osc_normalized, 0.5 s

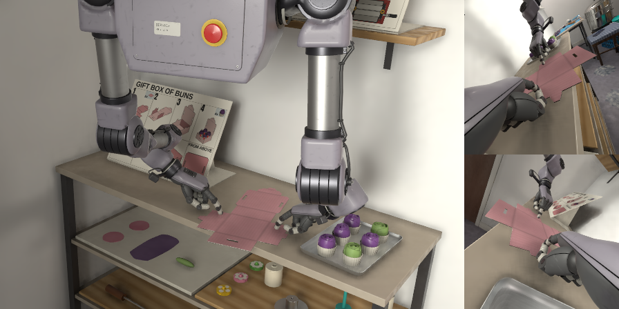R 328 -173 -4, 9 16 -98, 49 85 19, 0, tips 33 78 94, 27 112 120, 5 40 64, -11 38 58, -27 36 55. L 376 127 -3, 3 -18 -98, -17 97 -19, 0, tips 33 -78 95, 27 -112 121, 5 -40 63, -11 -38 58, -27 -36 55. Base. Camera -1036 -359 764, 90 25 -36, 28 -96 4

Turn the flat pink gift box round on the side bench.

[-0.258, 0.181, -0.003, 0.000, 0.000, 0.000, 1.00, 0.000, 0.000, 0.000, 0.000, 0.005, 0.003, 0.000, 0.000, 0.000, 0.000, 0.000, 0.000, 0.000, 0.000, 0.000, 0.254, -0.060, -0.003, 0.000, 0.000, 0.000, 1.00, 0.000, 0.000, 0.000, 0.000, 0.000, 0.000, 0.000, 0.000, 0.000, 0.000, 0.000, 0.000, 0.000, 0.000, 0.000, 0.000, 0.000, 0.000]
